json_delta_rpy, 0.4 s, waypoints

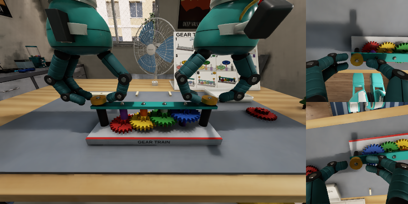R 378 -111 81, 0 0 -100, 8 100 0, 38, tips 0 -28 129, 12 27 131, -12 26 131. L 376 110 80, 0 0 -100, -4 -100 0, 37, tips 0 28 129, 12 -26 131, -12 -26 131. Base. Head 0 26. Camera 191 0 170, 90 0 -44, 0 -100 0

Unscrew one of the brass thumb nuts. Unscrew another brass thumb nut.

{"right": {"position": {"x": 1.1, "y": -0.8, "z": 0.6}, "rotation": {"roll": 0.0, "pitch": 0.1, "yaw": -55.2}, "thumb": {"thumb_x": 0.0, "thumb_y": -0.1, "thumb_z": 0.0}, "index": {"index_x": 0.0, "index_y": 0.1, "index_z": -0.1}, "middle": {"middle_x": 0.0, "middle_y": 0.5, "middle_z": -0.1}}, "left": {"position": {"x": 1.9, "y": 1.0, "z": -0.1}, "rotation": {"roll": 0.0, "pitch": -0.1, "yaw": -55.3}, "thumb": {"thumb_x": 0.0, "thumb_y": -0.1, "thumb_z": 0.0}, "index": {"index_x": 0.0, "index_y": -0.1, "index_z": -0.1}, "middle": {"middle_x": 0.0, "middle_y": -0.1, "middle_z": -0.1}}, "head": {"pan": 0.1, "tilt": -0.1}}
